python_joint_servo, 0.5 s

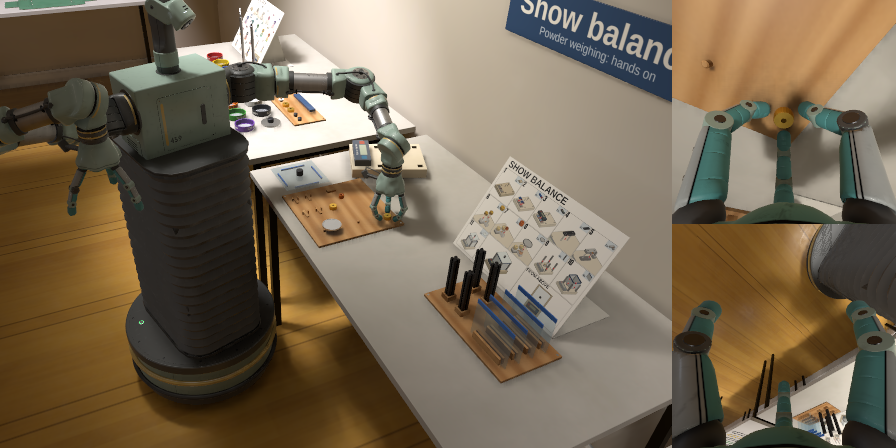R joints 125 67 -94 123 -112 135 100, 339 -328 304, 0 0 -100, 0 100 0, 142, tips 0 -82 147, 71 41 147, -71 41 147. L joints 87 62 -105 87 -116 86 135, 491 441 16, -1 0 -100, -71 70 1, 38, tips 0 27 147, 23 -13 146, -23 -13 146. Torso joints 279. Base. Camera 1520 -662 1029, -62 54 -58, 64 77 2
right.servo_j([2.184, 1.175, -1.633, 2.151, -1.962, 2.352, 1.737])
right.gripper.move(0.142)
right.move_thumb(0.000, -0.082, 0.147)
right.move_index(0.071, 0.041, 0.147)
right.move_middle(-0.071, 0.041, 0.147)
left.servo_j([1.523, 1.082, -1.834, 1.517, -2.016, 1.506, 2.365])
left.gripper.move(0.038)
left.move_thumb(0.000, 0.027, 0.147)
left.move_index(0.023, -0.013, 0.146)
left.move_middle(-0.023, -0.013, 0.146)
torso.move(0.279)
base.move(0.000, 0.000, 0.000)

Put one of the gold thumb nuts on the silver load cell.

left.servo_j([1.522, 1.082, -1.834, 1.517, -2.016, 1.505, 2.364])
left.gripper.move(0.027)
left.move_thumb(0.000, 0.022, 0.146)
left.move_index(0.018, -0.011, 0.146)
left.move_middle(-0.019, -0.011, 0.146)
